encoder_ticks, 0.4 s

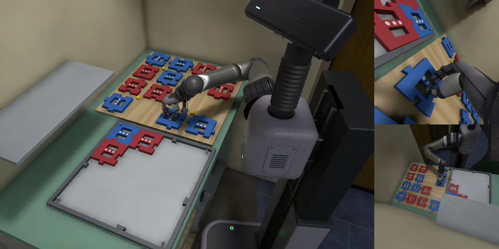R joints 146 107 27 139 -140 -81 56, 375 -312 863, -4 -12 -99, 95 -30 0, 17, tips 11 23 105, 18 53 105, 4 52 105, -9 36 47. Torso joints 713. Base. Camera 236 582 1655, 6 -72 -69, -100 -9 0
3713,3262,2356,3634,459,1121,2688,17,11,23,105,18,53,105,4,52,105,-9,36,47,713,0,0,2048

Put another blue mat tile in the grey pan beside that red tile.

3716,3253,2347,3633,458,1124,2698,17,11,23,105,18,53,105,4,52,105,-9,36,47,713,0,0,2048
